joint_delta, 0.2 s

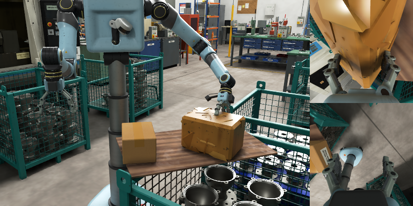R joints 29 0 86 0 -115 0, 513 -242 1101, 0 0 -100, 0 -100 0, 104. L joints -19 51 80 97 -36 6, 391 500 976, 61 -32 -73, -46 60 -65, 104. Torso joints 703. Camera 1625 11 1489, -94 12 -31, 13 99 0

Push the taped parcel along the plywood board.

R504500493500502500500 L533449524371481579499
